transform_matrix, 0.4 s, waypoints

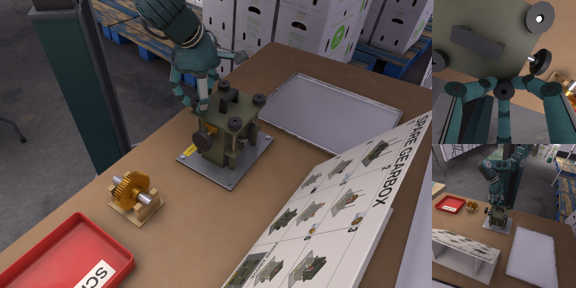R 187 -358 170, 0 0 -100, -80 -60 0, 23, tips 0 -20 152, 18 10 151, -17 10 151. Base. Camera 120 -893 571, 14 69 -70, 98 -19 1
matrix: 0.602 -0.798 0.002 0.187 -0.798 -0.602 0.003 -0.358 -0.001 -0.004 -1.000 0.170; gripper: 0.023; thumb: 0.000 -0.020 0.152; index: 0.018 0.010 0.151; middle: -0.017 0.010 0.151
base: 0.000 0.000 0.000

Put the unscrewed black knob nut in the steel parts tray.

matrix: 0.503 -0.864 0.003 0.189 -0.864 -0.503 0.003 -0.356 -0.001 -0.004 -1.000 0.190; gripper: 0.009; thumb: 0.000 0.010 0.133; index: -0.016 -0.010 0.125; middle: 0.018 -0.010 0.123
